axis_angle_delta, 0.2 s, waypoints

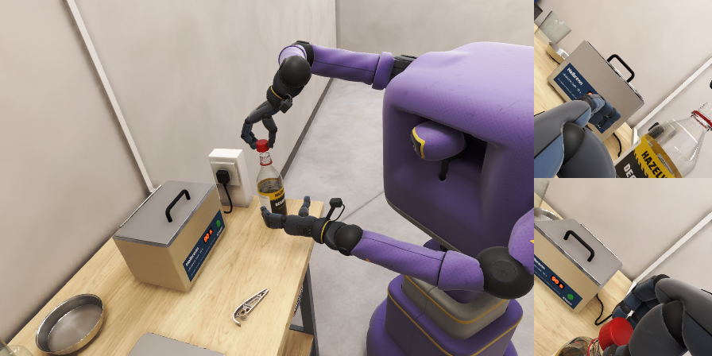R 522 -269 283, 3 0 -100, 73 -68 2, 26, tips 16 19 105, 26 60 106, 7 60 106. L 516 -193 121, -16 -99 -2, -99 16 0, 83, tips 17 21 99, 26 -102 100, 7 -102 100. Camera 790 443 676, -29 -78 -55, -89 43 -15

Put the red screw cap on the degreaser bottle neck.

right position: -0.6 -0.8 -0.4; rotation: -0.22 0.97 -0.15 1.4; gripper: 1.1; thumb: 0.4 2.6 -0.8; index: 0.0 -1.8 -0.7; middle: 0.0 -0.9 -0.3
left position: 1.2 -0.4 1.1; rotation: -0.87 -0.01 0.49 1.0; thumb: 0.0 0.0 0.0; index: 0.0 -0.1 0.0; middle: 0.0 -0.1 0.0
